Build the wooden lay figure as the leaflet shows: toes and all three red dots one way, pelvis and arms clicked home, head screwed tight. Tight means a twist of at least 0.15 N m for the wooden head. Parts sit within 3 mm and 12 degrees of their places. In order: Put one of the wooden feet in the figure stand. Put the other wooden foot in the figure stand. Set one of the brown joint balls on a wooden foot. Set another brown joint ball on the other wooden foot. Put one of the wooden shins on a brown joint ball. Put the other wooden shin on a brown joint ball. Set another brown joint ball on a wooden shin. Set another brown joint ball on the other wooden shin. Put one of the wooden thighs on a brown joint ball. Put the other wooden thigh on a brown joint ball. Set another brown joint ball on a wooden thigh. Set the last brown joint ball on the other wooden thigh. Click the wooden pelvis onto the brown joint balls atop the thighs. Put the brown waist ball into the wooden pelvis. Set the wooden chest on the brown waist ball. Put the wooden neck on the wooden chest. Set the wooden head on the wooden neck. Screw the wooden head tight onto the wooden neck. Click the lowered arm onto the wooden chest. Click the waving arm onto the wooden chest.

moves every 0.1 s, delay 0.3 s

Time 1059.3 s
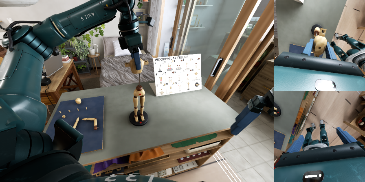C538 R567555276499600500586500449110e622534237 L500550354518598506526501403039e423522332 E531538

L501500501
L502500503
L503500504
L503500504
L503500504
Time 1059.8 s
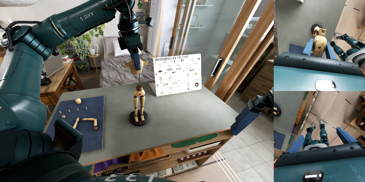C538 R567555276499600500586500449110e622534237 L500550354518598505526501403039e423522332 E531538

L503500504
L504501505
L504501505
L503500504501500499500
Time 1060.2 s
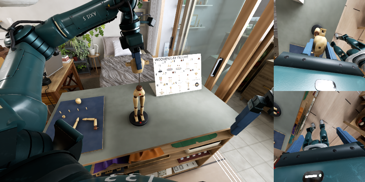C538 R567555276499600500586500449110e622534237 L502550356518598505526501403039e424522332 E531538

L503500504
L502500504
L503501504
L502502503
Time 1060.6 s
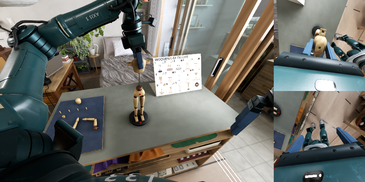C538 R567555276499600500586500449110e622534237 L503550357518598506526501403039e425522333 E531538

L501504502
L500505501
L500506500
L500505499
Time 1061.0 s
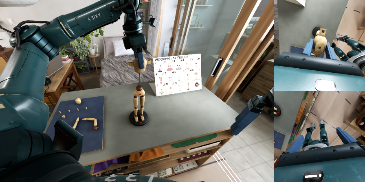C538 R567555276499600500586500449110e622534237 L504551359518598506526501403039e426522333 E531538

L500505500
L500505500
L500505500
L500505500
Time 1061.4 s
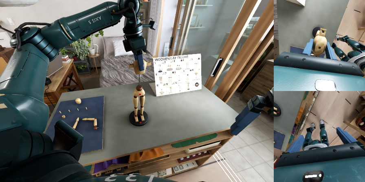C538 R567555276499600500586500449110e622534237 L504553359518598506526501403039e426523334 E531538

L500500500
hold
hold
hold
